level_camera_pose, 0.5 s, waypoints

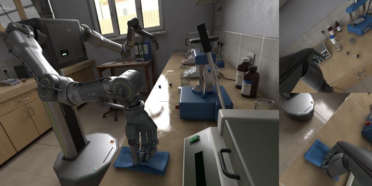R -59 377 371, -10 82 -57, 25 57 78, 0, tips 18 45 148, 25 57 143, 5 56 140, -15 66 145, -32 68 130. L 61 140 1286, 0 100 0, -96 0 29, 114, tips 18 13 147, 25 -124 148, 5 -124 149, -15 -125 145, -33 -123 122. Camera 409, -5 37 93, 99 13 0
R485594343490582443525557578000t500500500i500500500m500500500r500500500l500500500 L515535571500600500404500529114t500500500i500500500m500500500r500500500l500500500

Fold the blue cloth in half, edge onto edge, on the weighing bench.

R486590345490584447525554581034t499485499i500526506m499527510r500515500l500515500
